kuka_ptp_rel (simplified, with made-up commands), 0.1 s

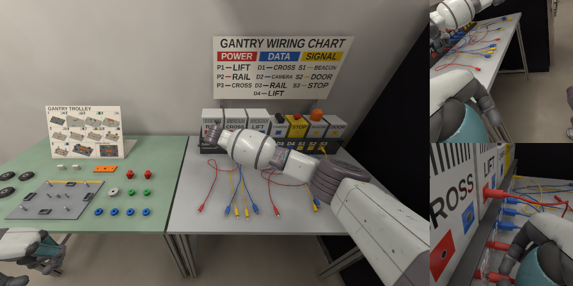R joints 89 21 -78 80 26 -110 155, 865 -129 45, 47 -5 -88, -9 -100 0, 0, tips 23 43 133, 27 69 137, 9 56 78. L joints 88 115 -86 134 127 -55 -55, 296 413 143, -22 -13 -97, -50 86 0, 11, tips 24 -36 133, 26 -81 135, 8 -54 93. Torso joints 479. Base. Head 0 37. Camera 203 0 606, 80 0 -60, 0 -100 0

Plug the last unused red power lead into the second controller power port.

R: PTP_REL {A1 0.05, A2 -0.22, A3 0.02, A4 -0.52, A5 -0.05, A6 0.24, A7 -0.19}
R: GRIP(0.4)
R: SET_thumb({thumb_x 0.0, thumb_y -1.1, thumb_z 0.5})
R: SET_index({index_x -0.4, index_y 1.5, index_z 0.9})
L: PTP_REL {A1 -0.01, A2 -0.06, A3 0.01, A4 -0.05, A5 0.00, A6 -0.01, A7 0.02}
L: GRIP(11.4)
